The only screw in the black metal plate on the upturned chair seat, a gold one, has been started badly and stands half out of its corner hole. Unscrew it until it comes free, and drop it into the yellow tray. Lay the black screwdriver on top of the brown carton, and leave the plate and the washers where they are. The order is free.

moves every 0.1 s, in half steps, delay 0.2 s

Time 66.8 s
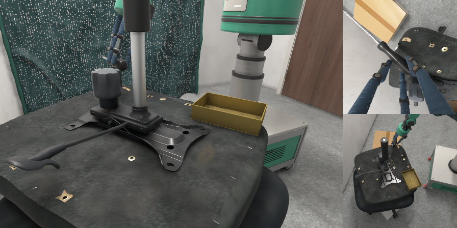C525 R456539421469592477584538538050e512349461

R403544556501516503500
R407550554501516503500
R413558551501514503500
R420568547501512503500
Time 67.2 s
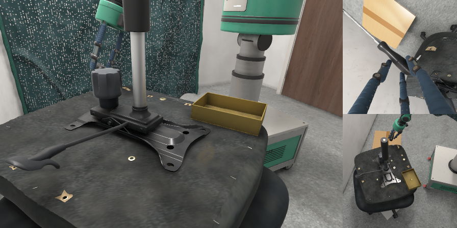C525 R437548433466592481588538529050e501360468

R425578543499512502500
R430584539499510502500
R439592536500508500500
R448598532502508501500
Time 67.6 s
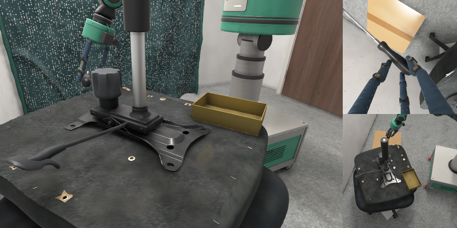C525 R422564442465592483590538521050e490376473

R453602528502508501500
R459604525500506500500
R465608519500504500500
R469612516500504500500
